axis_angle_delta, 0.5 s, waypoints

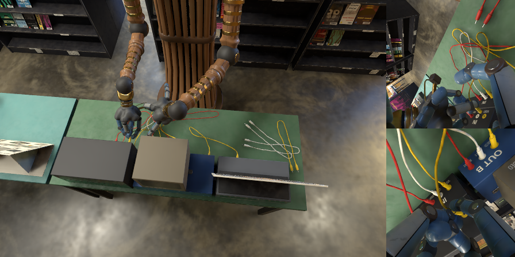R 666 -222 927, 58 0 -81, 81 1 58, 0, tips 0 17 154, 10 0 179, 0 -24 111, -10 0 178. L 548 -91 1006, -37 -52 -77, 4 82 -58, 25, tips 0 22 163, 146 0 157, 0 -23 163, -146 0 158. Base. Camera 1105 190 2061, -41 -7 -91, -10 99 -3

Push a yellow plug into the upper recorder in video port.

right position: 0.8 0.0 0.1; thumb: 0.0 0.3 -0.3; index: -1.5 0.0 -0.9; middle: 0.0 -0.1 0.2; ring: 1.6 0.0 -1.0
left position: 0.0 0.0 0.0; gripper: 2.6; thumb: 0.0 0.0 0.0; index: 0.1 0.0 0.0; middle: 0.0 0.0 0.0; ring: 0.0 0.0 0.0
base: 0.0 0.0 0.0
